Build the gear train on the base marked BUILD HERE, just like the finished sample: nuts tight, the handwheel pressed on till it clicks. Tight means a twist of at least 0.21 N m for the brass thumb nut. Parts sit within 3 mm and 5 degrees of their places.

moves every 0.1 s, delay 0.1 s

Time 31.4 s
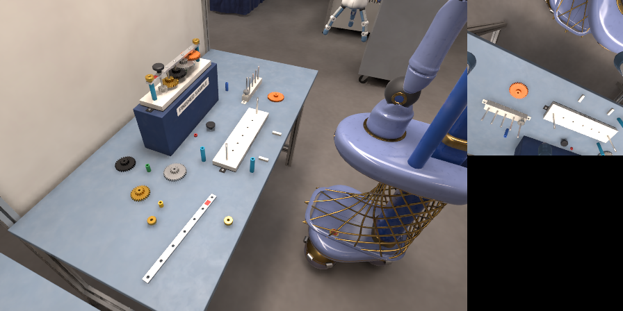C546 R605611528501600499456500410142t500418647i571541647m429541647e654556463

hold
R500497500
R500491500e500491500
R500484500e500482500
R500477500e500478500
R500473500e499479501
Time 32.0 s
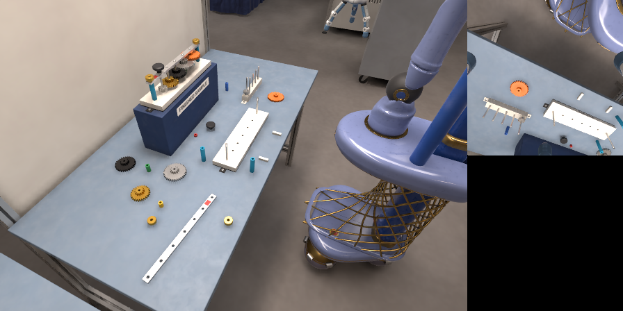C546 R605606528501600500456500410142t500418647i571541647m429541647e654552463

R500476500e499479500
R500479500e500479500
R500479500e500479500
R500479500e500479500
R500484500e500479500
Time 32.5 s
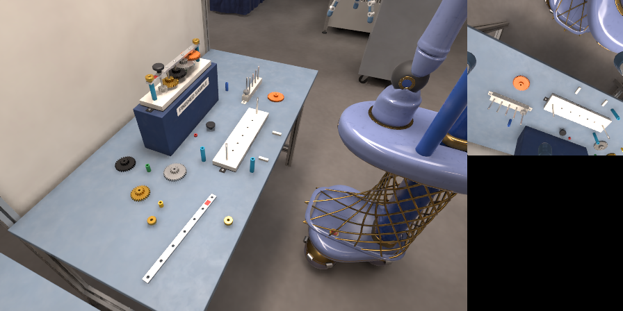C546 R605593528500600500456500410142t500418647i571541647m429541647e654540463

R500491500e501484500
hold
hold
hold
hold
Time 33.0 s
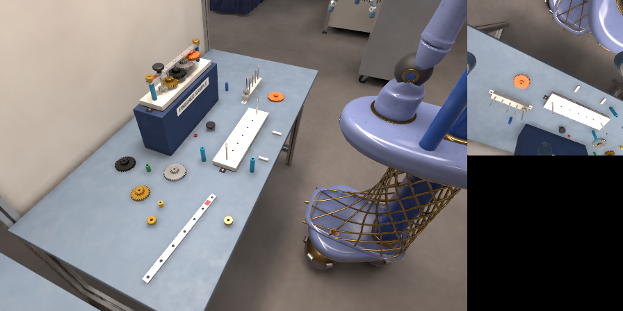C546 R605589528501600499456500410142t500418647i571541647m429541647e654534463

hold
B502500500
B509501500
B517503500
B525505500
B532506500
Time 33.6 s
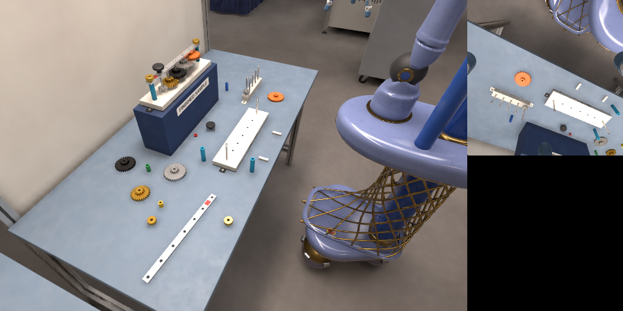C546 R600589530500600500456500410142t500418647i571541647m429541647e651534464

B538506500
B542507500
B544508500
B544508500
B543507500
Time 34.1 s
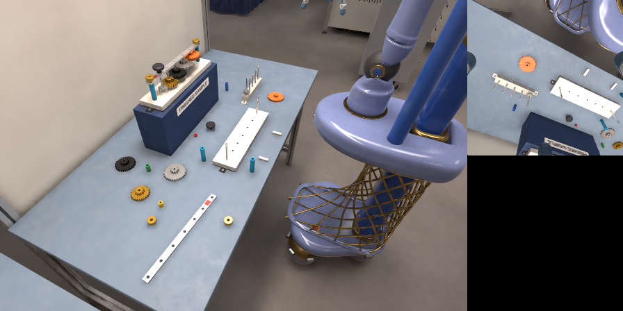C546 R579589536501600500456500410142t500418647i571541647m429541647e630534470

B540506500
B534505500
B528505500
B520504500
B511502500
